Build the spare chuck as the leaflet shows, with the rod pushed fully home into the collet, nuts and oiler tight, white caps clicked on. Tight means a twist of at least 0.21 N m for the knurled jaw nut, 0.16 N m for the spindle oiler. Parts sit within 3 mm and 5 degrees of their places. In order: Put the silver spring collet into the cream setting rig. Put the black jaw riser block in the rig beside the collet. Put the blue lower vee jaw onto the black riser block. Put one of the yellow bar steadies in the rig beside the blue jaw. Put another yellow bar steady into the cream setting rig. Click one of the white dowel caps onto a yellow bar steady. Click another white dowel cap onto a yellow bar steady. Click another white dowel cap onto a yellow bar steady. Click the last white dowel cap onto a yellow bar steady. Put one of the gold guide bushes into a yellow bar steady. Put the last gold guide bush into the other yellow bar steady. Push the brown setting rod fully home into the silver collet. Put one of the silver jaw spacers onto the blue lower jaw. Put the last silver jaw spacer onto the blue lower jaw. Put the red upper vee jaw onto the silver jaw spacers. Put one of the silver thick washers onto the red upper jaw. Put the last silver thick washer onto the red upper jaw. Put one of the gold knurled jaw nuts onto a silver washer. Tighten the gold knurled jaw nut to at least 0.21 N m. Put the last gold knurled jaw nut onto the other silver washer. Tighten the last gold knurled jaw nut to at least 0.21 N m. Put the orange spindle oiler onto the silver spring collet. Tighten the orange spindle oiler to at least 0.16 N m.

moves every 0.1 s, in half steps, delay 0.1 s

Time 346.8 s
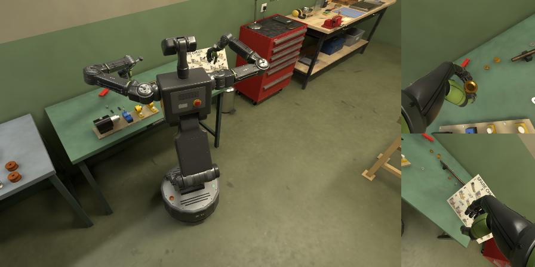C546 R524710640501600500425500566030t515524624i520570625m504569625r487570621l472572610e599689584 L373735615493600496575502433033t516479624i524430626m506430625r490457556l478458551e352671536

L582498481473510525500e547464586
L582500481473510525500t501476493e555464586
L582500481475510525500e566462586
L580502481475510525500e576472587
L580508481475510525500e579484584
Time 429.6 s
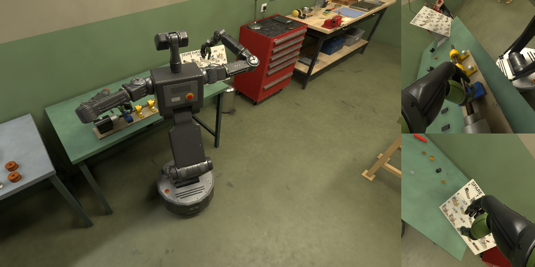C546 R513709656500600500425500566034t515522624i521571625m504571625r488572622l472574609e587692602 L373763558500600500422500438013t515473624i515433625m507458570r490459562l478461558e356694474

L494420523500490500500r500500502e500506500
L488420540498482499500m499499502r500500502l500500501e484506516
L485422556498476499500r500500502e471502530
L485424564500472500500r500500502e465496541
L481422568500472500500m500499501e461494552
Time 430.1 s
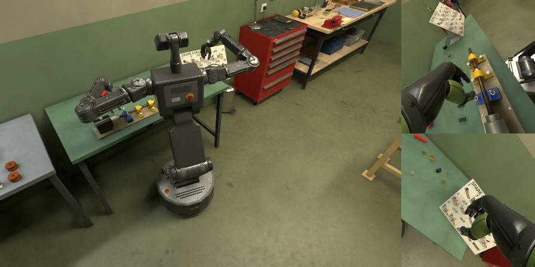C546 R513709656500600500425500567034t515522624i521571625m504571625r488572622l472574609e587693602 L370741571500600500434500425014t515473624i515432625m506457573r490460565l479461559e351695480

L481426568500470500500
L483426570500470500500i500501500
L483430570500468500500
L482432572500468500500
L481434574502466501500
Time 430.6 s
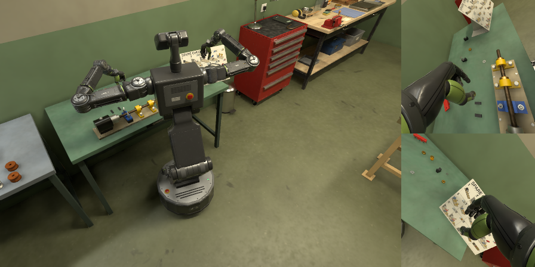C546 R513709656500600500425500566034t515522624i521571625m504571625r488572622l472574609e587692601 L365722590500600499458500409014t515473624i515433625m506457574r490460566l479461559e341691498

L481438574502466501500
L483448562500472500500
L488460547500480500500
L494476525502488501500
hold
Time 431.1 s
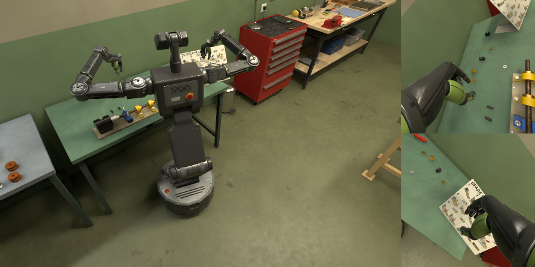C546 R513709656500600500425500567034t515522624i521571625m504571625r488572622l472574609e587692601 L361710606500600500480500402014t515473624i515433625m506457574r490460566l479461559e336687514

hold
hold
hold
hold
hold
L503498497
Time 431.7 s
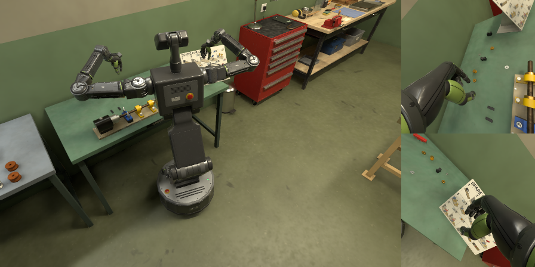C546 R513709656500600500425500566034t515522624i521571625m504571625r488572622l472574609e587692601 L361710606500600500480500402014t515473624i515433625m506457574r490460566l479461559e336687513

hold
L501498496
hold
hold
B500501502
B500503508
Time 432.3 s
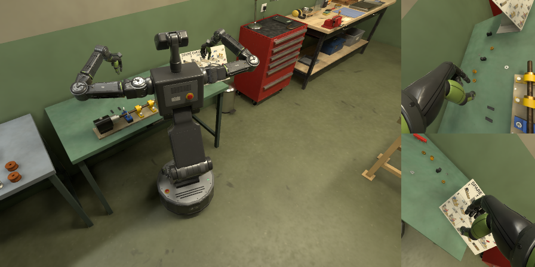C546 R513709656500600500425500566034t515522624i521571625m504571625r488572622l472574609e587692602 L362710606500600500480500402014t515473624i515433625m506457574r490460566l479461559e336687513

B501506518
B502510527
B502514536
B502516544
B502519552
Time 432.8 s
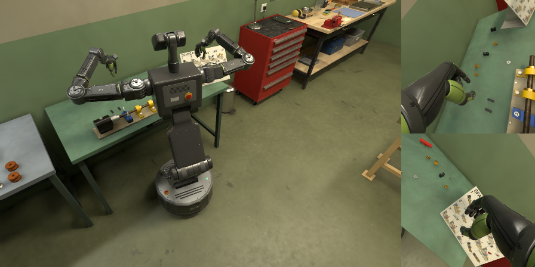C546 R496709659500600500419500559034t515522624i521571625m504571625r488572622l472574609e573692613 L351710594500600500490500401014t515473624i515433625m506457574r490460566l479461559e334687497

B503522559
B503524565
B503525570
B502527574
B503528578
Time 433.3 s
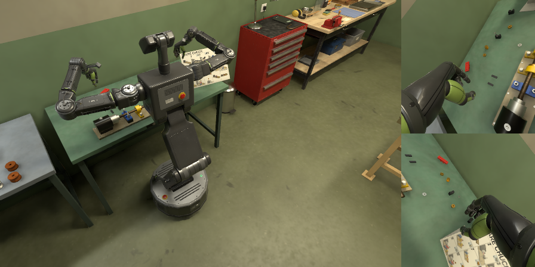C546 R453709658500600500407500538034t515522624i521571625m504571625r488572622l472574609e537692633 L328710560500600500514500401014t515473624i515433625m506457574r490460566l479461559e335687460

B503529580
B503530580
B503530580
B503529579
B502528576
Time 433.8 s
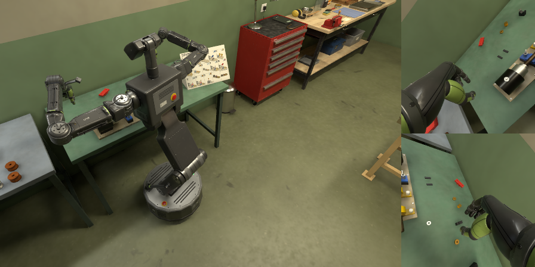C546 R401709643500600500400500508034t515522624i521571625m504571625r488572622l472574609e489692645 L311710511500600500543500410014t515473624i515433625m506457574r490460566l479461559e349687418

B502527572
B503525568
B503523563
B502520557
B502518550
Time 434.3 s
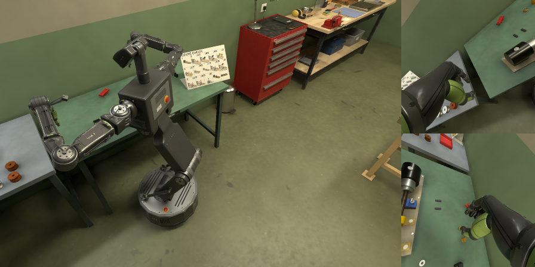C546 R363709617500600500402500482034t515522624i521571625m504571625r488572622l472574609e448692642 L310710467500600500565500424014t515473624i515433625m506457574r490460566l479461559e369687388

B502515542
B502512533
B501509524
B501506515
hold
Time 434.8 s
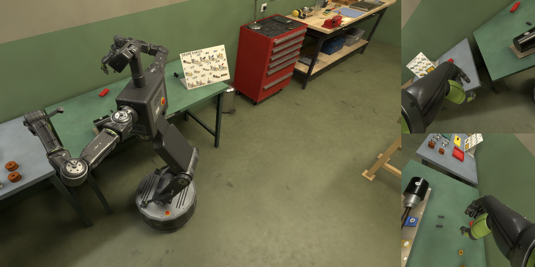C546 R346709601500600500405500469034t515522624i521571625m504571625r488572622l472574609e430692638 L314710445500600500575500434014t515473624i515433625m506457574r490460566l479461559e381687376

hold
hold
hold
hold
hold
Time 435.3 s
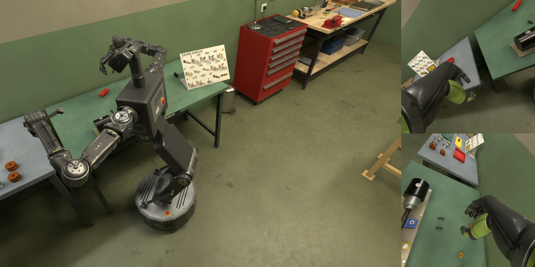C546 R346709601500600500405500468034t515522624i521571625m504571625r488572622l472574609e430692638 L314710445500600500575500434014t515473624i515433625m506457574r490460566l479461559e381687376

R487516515500506500500t500494500i500506500m500506500r500506500l500506500
R471536536498512500500t500487500i500513500m500513500r500512500l500513500
R459550551498518500500i500512500r500511500
R453558558498520500500
R451560559498520500500
